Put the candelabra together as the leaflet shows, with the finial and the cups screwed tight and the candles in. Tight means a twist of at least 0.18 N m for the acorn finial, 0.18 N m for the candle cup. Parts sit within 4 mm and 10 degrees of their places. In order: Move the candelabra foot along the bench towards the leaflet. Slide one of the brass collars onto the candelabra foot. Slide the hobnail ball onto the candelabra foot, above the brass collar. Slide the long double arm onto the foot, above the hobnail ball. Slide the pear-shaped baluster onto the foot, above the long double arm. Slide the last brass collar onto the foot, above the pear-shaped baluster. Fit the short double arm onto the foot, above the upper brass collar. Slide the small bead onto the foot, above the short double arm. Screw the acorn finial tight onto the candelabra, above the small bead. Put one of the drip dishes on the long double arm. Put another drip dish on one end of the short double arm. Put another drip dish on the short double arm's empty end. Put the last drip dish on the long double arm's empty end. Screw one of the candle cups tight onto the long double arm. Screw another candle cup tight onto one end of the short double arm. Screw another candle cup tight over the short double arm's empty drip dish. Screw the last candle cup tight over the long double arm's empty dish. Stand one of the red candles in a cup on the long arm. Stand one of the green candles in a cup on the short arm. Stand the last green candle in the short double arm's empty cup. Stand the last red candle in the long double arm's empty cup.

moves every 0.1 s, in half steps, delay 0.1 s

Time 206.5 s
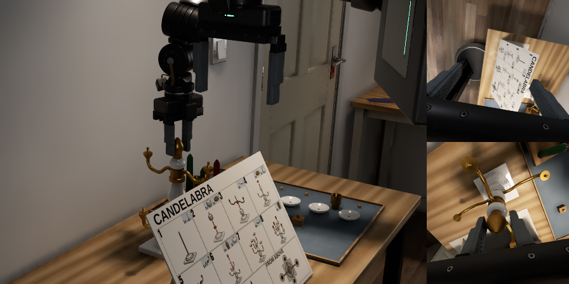C517 R480613587500600500564500577038e513508626 L507551469500600500417500555110e538468417

R500500500500382500500e501504504
R499500498498382501500e501496502
R500500500500382500500e500500500
R500498500500382500500
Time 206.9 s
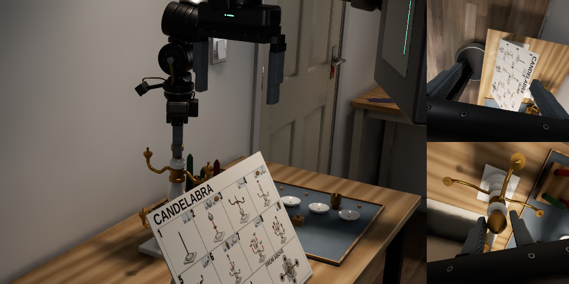C517 R480613587500600500488500599038e513508626 L507551469500600500417501555110e538468417

R500498500500382500500e500498500
R500500500500382500500e501504504
R500502500500384500500
R500500500500382500500e500502500
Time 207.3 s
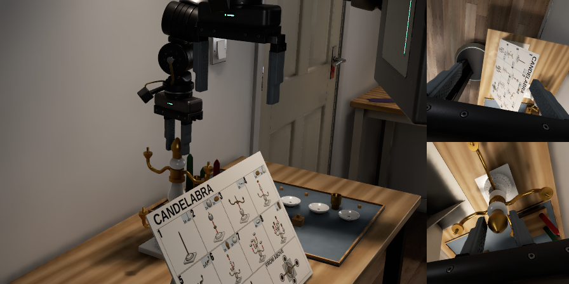C517 R480613587500600500420500560038e513508626 L507551469500600500417500555110e538467417

R500498500500384500500
R503500501500384500500e501506504
R502500499500382500500
R502502499500382500500
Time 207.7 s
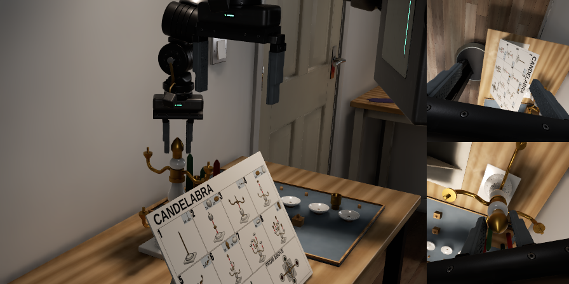C517 R480613587500600500401500483038e513508626 L507551469500600500417500555110e538468417

R499500498500406500500
R499498498500448500500
R500498500
hold
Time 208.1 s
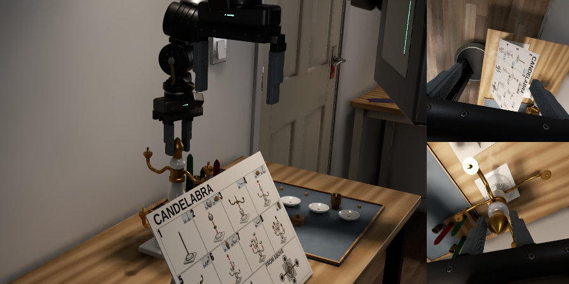C517 R480613587500600500430500429038e512506624 L507551469500600500417500555110e538468417

R501500502500502500479
hold
hold
hold
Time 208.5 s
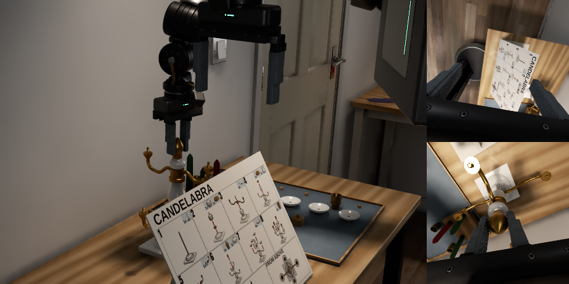C517 R480613587500600500430500429027e512506624 L507551469500600500417500555110e538468417

R503500501500524500500
R503500501500568500500
R503502501500602500500
R503502501500616500500
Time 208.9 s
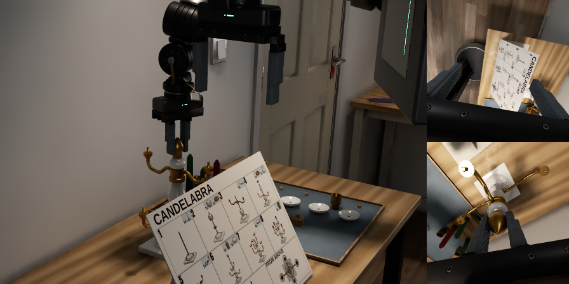C517 R480613587500600500418500443026e513507625 L507551469500600500417501555110e538468417

R503502501500620500500
R503502501500620500500
R503502501500618500500
R501502502500620500500
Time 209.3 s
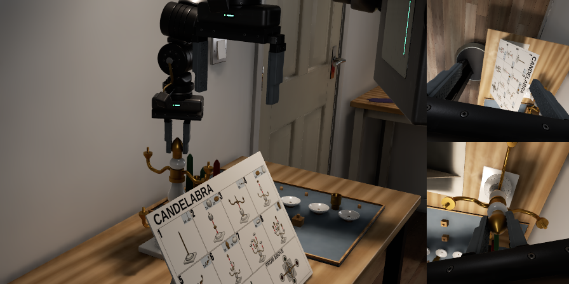C517 R480613587500600500402500519026e513512628 L507551469500600500417500555110e538468417

R503502501498620501500
R503500501498620501500
R503500501500620500500e501522509
R503500501500620500500e501512504
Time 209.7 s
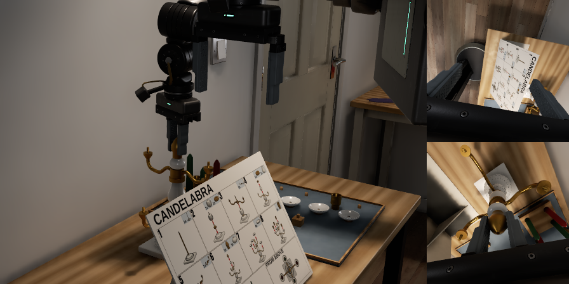C517 R480613587500600500446500584026e513518631 L507551469500600500417500555110e538468417

R503502501500618500500e500504500
R503502501500618500500
R503502501500618500500e498498501
R503502501500618500500
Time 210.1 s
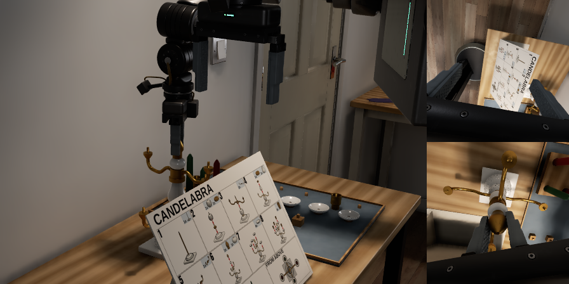C517 R480613587500600500525500597026e513520631 L507551469500600500417500555110e538468418

R503502501500620500500e498498501
R503502501500620500500e499504503
R503502501500618500500e500494500 Le502502499
R503502501500618500500e499502503
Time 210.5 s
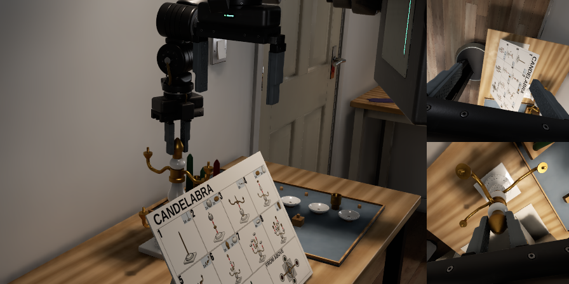C517 R480613587500600500587500549026e513520631 L507551469500600500417501555110e538468417

R502502499500616500500e498502501
R502502499500616500500e498502501
R502502499500618500500e499498498
R502502499500618500500e500500500
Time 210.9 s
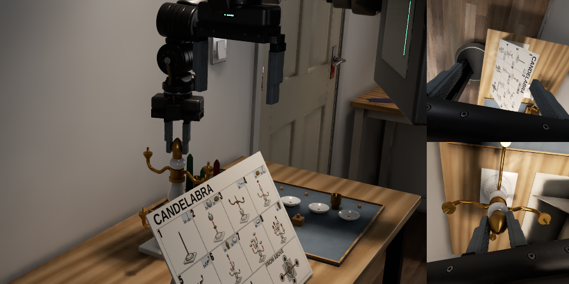C517 R480613587500600500595500470026e513520631 L507551469500600500417500555110e538468417

R500502500500618500500
R500502500500618500500e499504503
R500502500501618502500e498502501
R500502500501618502500
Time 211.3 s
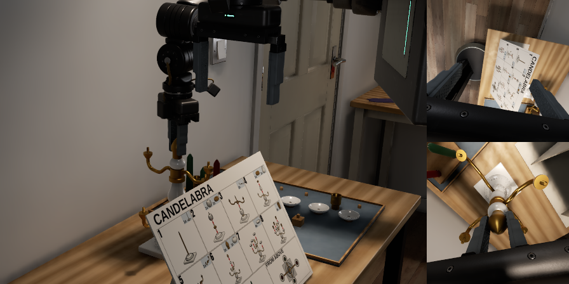C517 R480613587500600500544500410026e513520632 L507551469500600500417500555110e538468417

R500502500500596500500
R500500500500552500500
hold
hold
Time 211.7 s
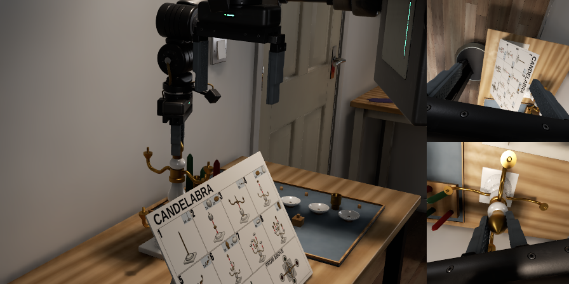C517 R480613587500600500483500401026e513523632 L507551469500600500417500555110e538468417

hold
R500500500500500500515
R500500500500500500511
hold
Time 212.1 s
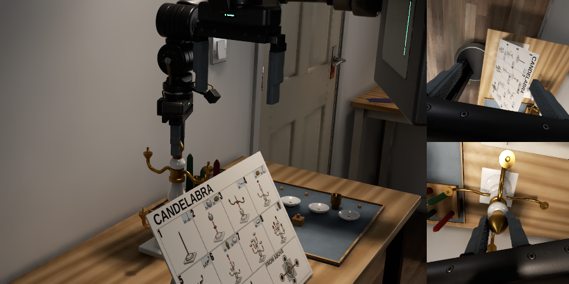C517 R480613587500600500482500402036e513523632 L507551469500600500417500555110e538468417

R500500500
R500500500500476500500
R500500500500432500500e497480495
R502500499500398500500
